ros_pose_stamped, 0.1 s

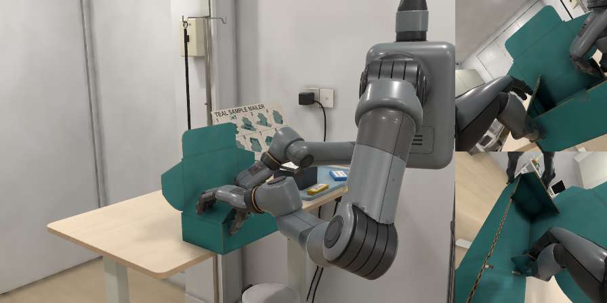R 475 -147 935, 26 -23 -94, 71 71 2, 0, tips 15 39 122, 24 52 124, 6 52 123, -13 52 120. L 473 57 969, 52 -22 -82, -80 20 -56, 74, tips 17 -4 124, 28 -95 125, 6 -95 125, -16 -90 121. Base. Camera 14 1154 1392, 36 -91 -21, -93 -36 -3
right_pose: {position: {x: 0.4746, y: -0.1465, z: 0.9350}, orientation: {x: 0.377, y: 0.909, z: -0.058, w: 0.165}}
right_gripper: {position: 0.0000}
right_thumb: {thumb_x: 0.0152, thumb_y: 0.0387, thumb_z: 0.1222}
right_index: {index_x: 0.0239, index_y: 0.0516, index_z: 0.1244}
right_middle: {middle_x: 0.0056, middle_y: 0.0518, middle_z: 0.1229}
right_ring: {ring_x: -0.0130, ring_y: 0.0517, ring_z: 0.1195}
left_pose: {position: {x: 0.4727, y: 0.0569, z: 0.9694}, orientation: {x: -0.576, y: 0.761, z: -0.256, w: 0.150}}
left_gripper: {position: 0.0741}
left_thumb: {thumb_x: 0.0168, thumb_y: -0.0042, thumb_z: 0.1241}
left_index: {index_x: 0.0279, index_y: -0.0946, index_z: 0.1247}
left_middle: {middle_x: 0.0056, middle_y: -0.0949, middle_z: 0.1247}
left_ring: {ring_x: -0.0165, ring_y: -0.0905, ring_z: 0.1211}
base: {forward: 0.0000, left: 0.0000, turn_left: 0.000}

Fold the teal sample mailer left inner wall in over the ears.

right_pose: {position: {x: 0.4730, y: -0.1468, z: 0.9234}, orientation: {x: 0.378, y: 0.911, z: -0.061, w: 0.154}}
right_thumb: {thumb_x: 0.0218, thumb_y: 0.0709, thumb_z: 0.1055}
right_index: {index_x: 0.0219, index_y: 0.0298, index_z: 0.1126}
right_middle: {middle_x: 0.0056, middle_y: 0.0435, middle_z: 0.1188}
right_ring: {ring_x: -0.0131, ring_y: 0.0495, ring_z: 0.1188}
left_pose: {position: {x: 0.4761, y: 0.0571, z: 0.9647}, orientation: {x: -0.577, y: 0.763, z: -0.252, w: 0.148}}
left_gripper: {position: 0.0697}
left_thumb: {thumb_x: 0.0167, thumb_y: -0.0066, thumb_z: 0.1242}
left_index: {index_x: 0.0272, index_y: -0.0916, index_z: 0.1252}
left_middle: {middle_x: 0.0056, middle_y: -0.0947, middle_z: 0.1247}
left_ring: {ring_x: -0.0166, ring_y: -0.0901, ring_z: 0.1211}
